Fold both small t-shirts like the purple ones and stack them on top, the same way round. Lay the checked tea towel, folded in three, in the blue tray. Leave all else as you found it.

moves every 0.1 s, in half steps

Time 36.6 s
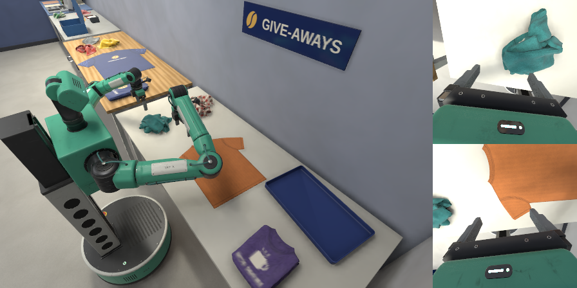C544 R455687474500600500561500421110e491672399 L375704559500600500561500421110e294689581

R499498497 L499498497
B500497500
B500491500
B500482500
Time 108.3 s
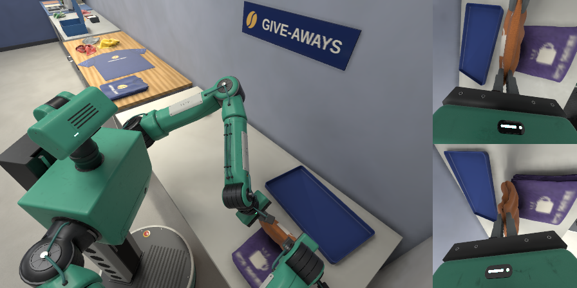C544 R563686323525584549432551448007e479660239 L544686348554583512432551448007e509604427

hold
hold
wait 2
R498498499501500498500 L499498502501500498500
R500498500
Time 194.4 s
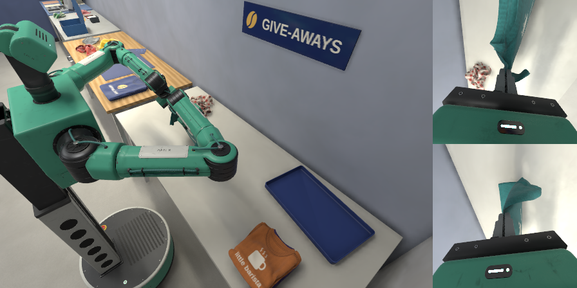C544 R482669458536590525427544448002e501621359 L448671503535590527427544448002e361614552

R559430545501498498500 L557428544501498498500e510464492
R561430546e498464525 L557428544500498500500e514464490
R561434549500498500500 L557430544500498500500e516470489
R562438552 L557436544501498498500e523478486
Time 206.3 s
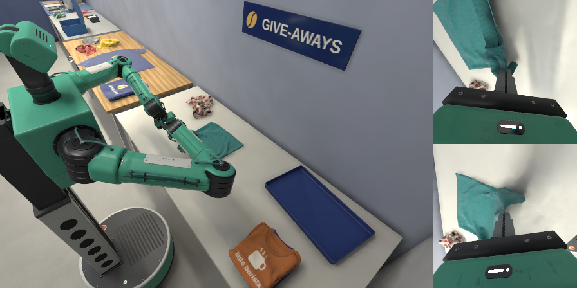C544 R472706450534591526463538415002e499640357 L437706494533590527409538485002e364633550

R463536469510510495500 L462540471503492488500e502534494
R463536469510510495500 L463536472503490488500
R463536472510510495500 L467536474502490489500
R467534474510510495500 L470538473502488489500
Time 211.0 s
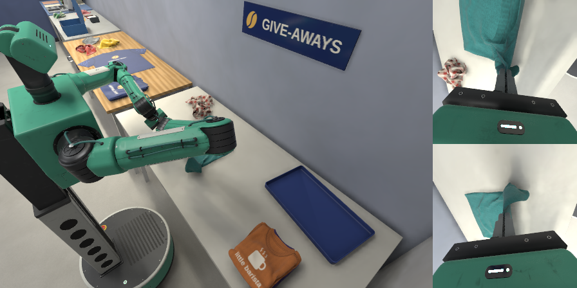C544 R462701448532591525428541443002e499608372 L427701492532591526428541444002e355642552

hold
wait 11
R492498509 L489498510
R483498520e493496536 L480498520
R473498530 L472502529
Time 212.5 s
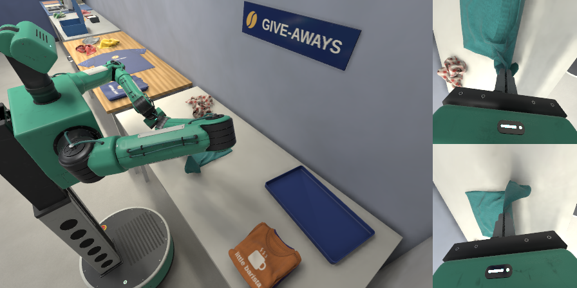C544 R460701451532591525428541443002e499608376 L424701495532591526428541444002e351641553

R472498532 L471508531
R480500523 L479512522
R490498512 L490514505
R497498498502500501500 L500522486
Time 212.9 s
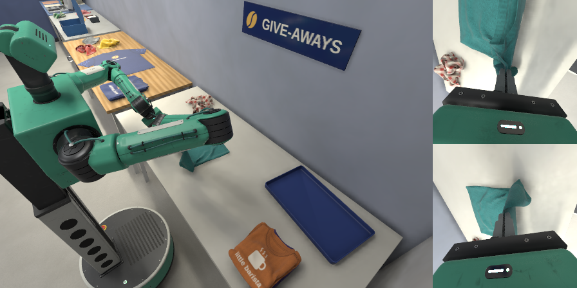C544 R457701456532591525428541443002e498608383 L420705499532591526428541444002e344641555

R500498488505500503500 L508528469501500498500
R502498485505500503500 L511532460
R505496484504500505500 L514532456502500497500
R505496484504500505500 L514532456
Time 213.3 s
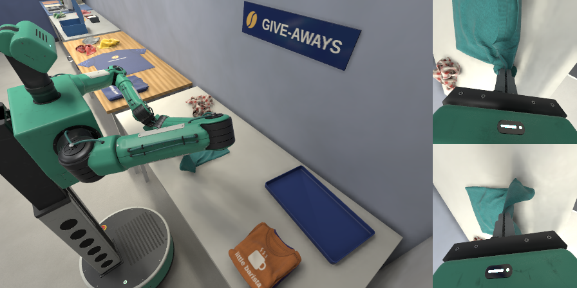C544 R458700453529592528427540445002e499609378 L423712491534590527429543444002e351648552

R505496482505500503500 L509532456502500497500
R505498482505500503500 L506532457
R506500483507500504500 L507532455502500497500e541530474
R509500482505500503500 L506534454502500497500e542528472
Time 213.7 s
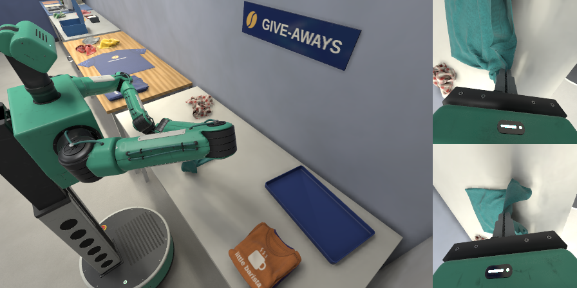C544 R459700449527591532426540446002e500610370 L425719482535589529430546445002e360655546

R510500480503500502500 L503536454504500498500e535536470
R510498480503500502500 L502534452e532540468
R509498482502500504500 L501534451502500497500e534536465
R509500482502500504500 L500534455
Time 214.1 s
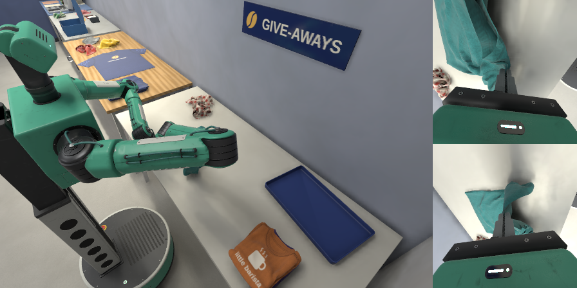C544 R462700445525591534425540447002e500611362 L426727471537588531431548446002e368663539

R505500484503500502500 L500534460502500497500
R501500487 L495528466502500497500
R501500491 L491524473
R500500496 L491520480501500498500
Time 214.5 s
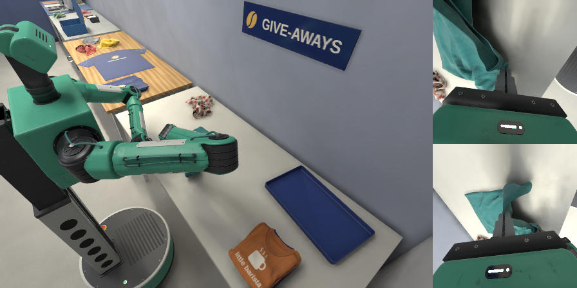C544 R463701443524591535425540448002e500611357 L425733465538587532431550447002e371670533

R499500497 L493512488
L494504494
hold
hold
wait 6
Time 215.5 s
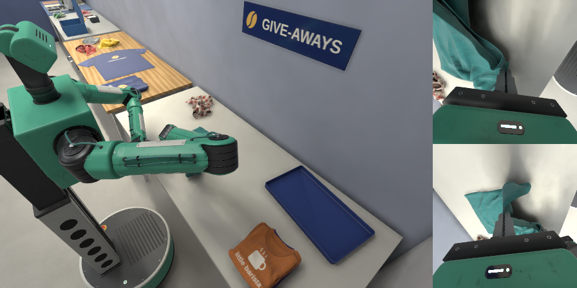C544 R463701443524591535425540448002e500612357 L425735463539587532432550447002e372671532

L497500501500500500520
hold
hold
L498498499
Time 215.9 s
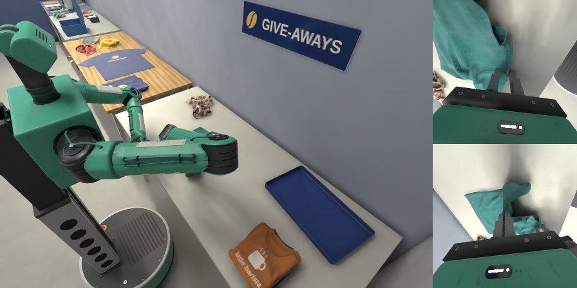C544 R463701443524591535425540448002e500612357 L425735464539587532432550447022e372671532

hold
hold
hold
hold
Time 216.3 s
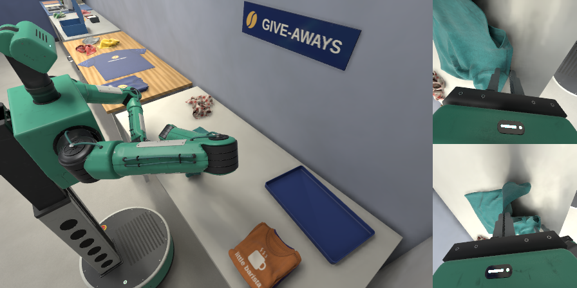C544 R463701443524591535425540448002e500612357 L425735463539587532432550447022e372671532

L492492495500500500504
L487484491499500502500
L482476491496500502500
L481470493495498504500
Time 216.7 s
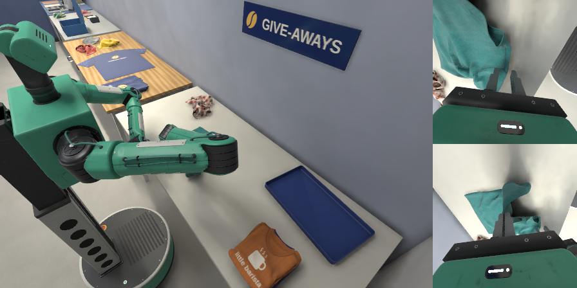C544 R463701443524591535425540448002e500612357 L422732462538587531431549446026e372671532

L482466498491488504500
L485464505485476502500
L487464513482468503500
L487464520481468504500e470494521
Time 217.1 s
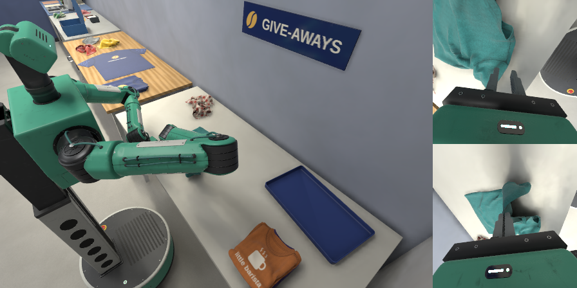C544 R463701443524591535425540448002e500612357 L419724463531591527439541432026e368671534

L489472521479468503500e467494522
L492480521480468501500
L492486523485466502500
L492492528486466503500
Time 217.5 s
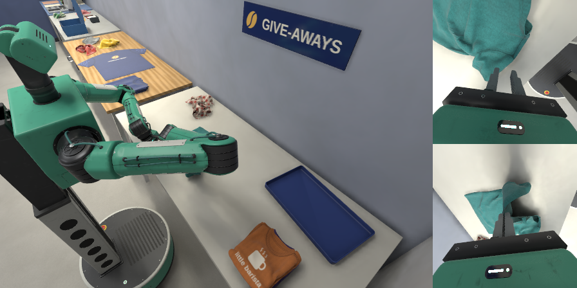C544 R463701443524591535425540448002e500612356 L418720468523595520458528414026e361671538

L496496533489464502500
L498496537489464502500
L501494539489464502500
L505494541489464502500
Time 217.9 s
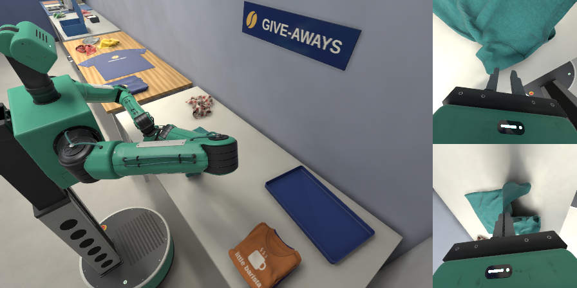C544 R463701443524591535425540448002e500612356 L418719476516597517482519404026e353672541

L504496543489464502500
L502498542489464502500
L503498540489464502500e472494511
L504498538490464501500e476494508
